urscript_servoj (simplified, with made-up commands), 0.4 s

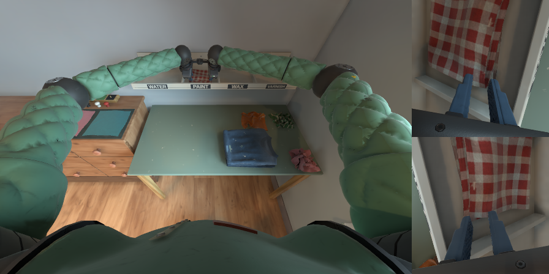R joints 83 26 -89 82 58 -64 -35, 1007 -29 1148, 54 11 -84, 83 10 55, 23. L joints 79 31 -82 84 56 -67 -39, 1006 99 1148, 54 -10 -84, -83 9 -55, 23. Torso joints 870. Base. Head 0 52. Camera 145 1 1621, 61 0 -79, 0 -100 0
right: servoj([1.4568, 0.4493, -1.5596, 1.4246, 1.0197, -1.1172, -0.6062])
right: rq_move(201)
left: servoj([1.3750, 0.5442, -1.4347, 1.4709, 0.9776, -1.1618, -0.6875])
left: rq_move(203)
set_torso([0.870])
set_base([0.000, 0.000, 0.0000])
set_head([0.0005, 0.9057])

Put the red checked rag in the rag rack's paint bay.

right: servoj([1.5177, 0.4446, -1.5375, 1.4153, 1.1935, -1.2276, -0.6660])
right: rq_move(189)
left: servoj([1.4273, 0.5385, -1.3990, 1.4646, 1.1265, -1.2909, -0.7392])
left: rq_move(196)
set_torso([0.868])
set_base([0.000, 0.000, 0.0002])
